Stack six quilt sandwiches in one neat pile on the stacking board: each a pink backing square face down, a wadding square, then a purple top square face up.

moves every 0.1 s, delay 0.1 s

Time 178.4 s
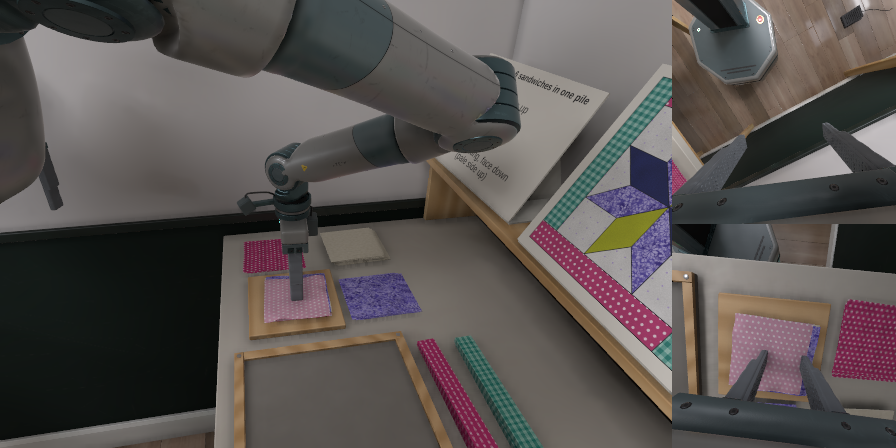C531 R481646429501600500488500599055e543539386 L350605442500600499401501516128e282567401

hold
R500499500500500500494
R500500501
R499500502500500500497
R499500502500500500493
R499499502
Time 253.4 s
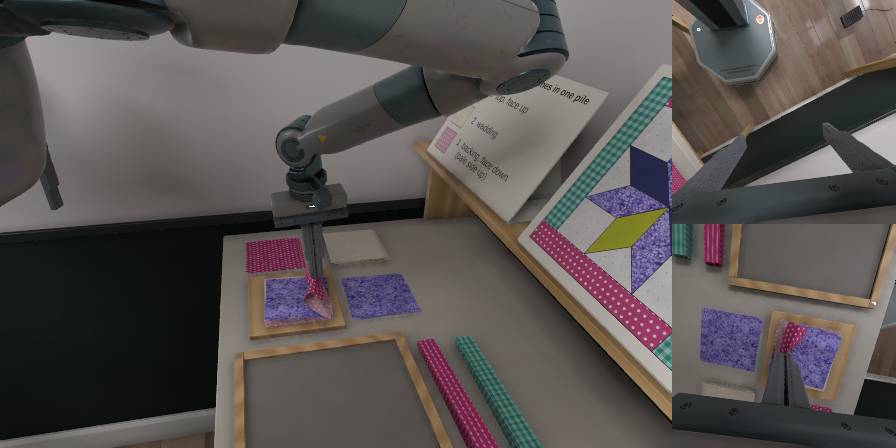C531 R490633421510599502402510482002e547523390 L350604442500600499401500516128e282568401

R473521497503507484500
R475519496502506485500
R479515497502505487500
R483511498501503490500
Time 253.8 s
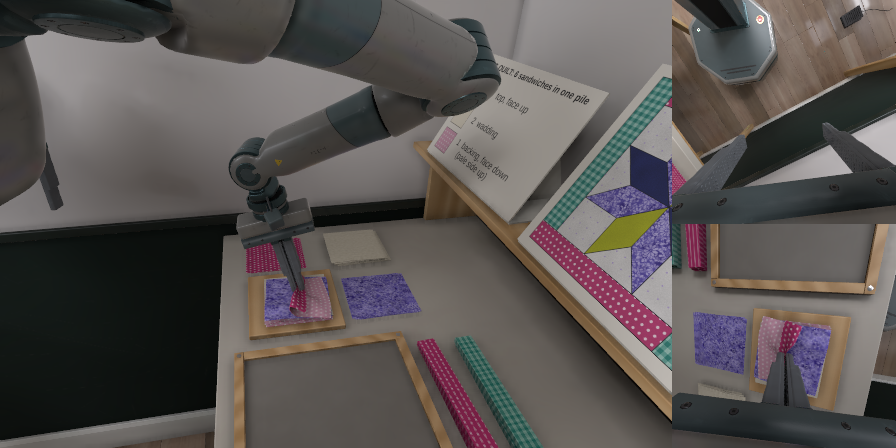C531 R482640420526596503404527490002e533534401 L349605442500600499401500516128e282568401

R488507498501502494500
R492504499
R496502499
R498501499
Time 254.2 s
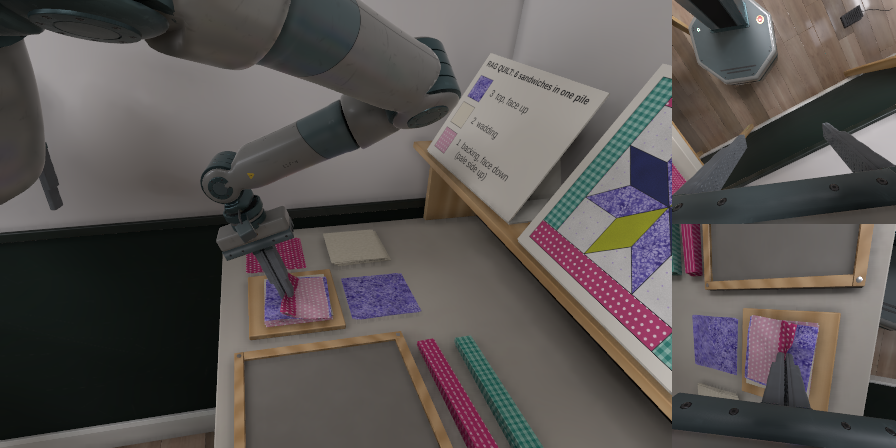C531 R478643420533594503406533492002e527537404 L349605442500600499401501516128e282568401

hold
hold
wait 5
R501500500500499499500
R502500501
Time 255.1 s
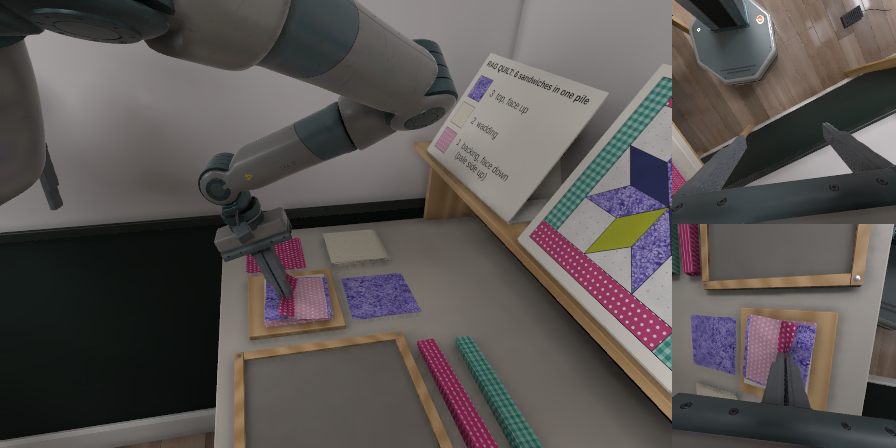C531 R478643420533594503406533492002e527537405 L349605442500600499401501516128e282568401

R503500501
R504500501500499500500
R504500501500498500500
R504500501
